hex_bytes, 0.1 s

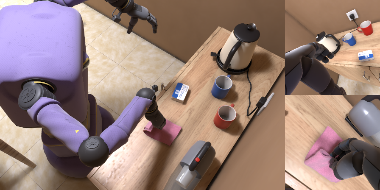R 29 1015 456, -30 93 22, 73 37 -57, 0, tips 21 53 95, 26 66 107, 7 66 107. L -15 734 720, 0 100 0, -99 0 -11, 83, tips 17 11 104, 26 -92 107, 7 -92 107. Camera 1081, -1 87 50, 100 2 0

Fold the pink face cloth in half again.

8388B67B48B67C979AFFF800800800800800800800800800800800800800800800000800800800800800800800800800
